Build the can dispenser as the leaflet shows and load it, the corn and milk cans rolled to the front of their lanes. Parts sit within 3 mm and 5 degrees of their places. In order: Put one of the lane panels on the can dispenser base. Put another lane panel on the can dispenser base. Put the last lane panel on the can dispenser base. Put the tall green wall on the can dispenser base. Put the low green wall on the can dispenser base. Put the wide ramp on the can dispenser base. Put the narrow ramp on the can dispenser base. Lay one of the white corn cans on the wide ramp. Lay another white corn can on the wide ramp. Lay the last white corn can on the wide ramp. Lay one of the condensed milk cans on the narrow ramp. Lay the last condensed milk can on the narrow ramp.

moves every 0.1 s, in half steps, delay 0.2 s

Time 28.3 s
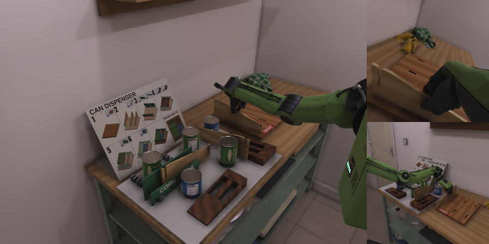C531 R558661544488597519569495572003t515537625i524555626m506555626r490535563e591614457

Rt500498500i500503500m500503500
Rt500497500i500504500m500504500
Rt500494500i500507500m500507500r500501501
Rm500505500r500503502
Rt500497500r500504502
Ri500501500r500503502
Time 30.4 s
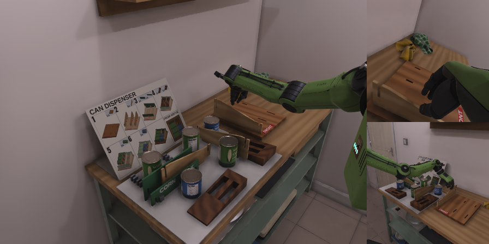C531 R558647544488597519569494572017t515531625i524563626m507562626r490540566e592601457

R500500500
hold
hold
R494500499506488497500t500498500i500502500m500502500
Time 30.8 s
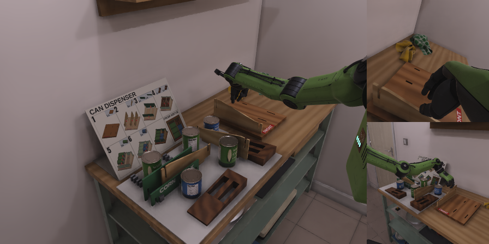C531 R558645544488598519569495572017t515531625i524563626m507562626r490540566e591599457

R487502498513476496500
R483504497519464493500
R479504494521456492500
R476504488521452492500
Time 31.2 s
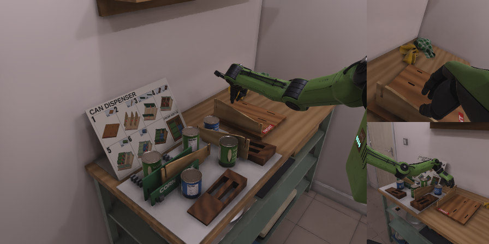C531 R557645544488597522563490577019t515530625i524564626m507564626r490540566e595601456

R474506482521452492500
R478508478519450493500
R481512473517450493500
R484514468515450493500
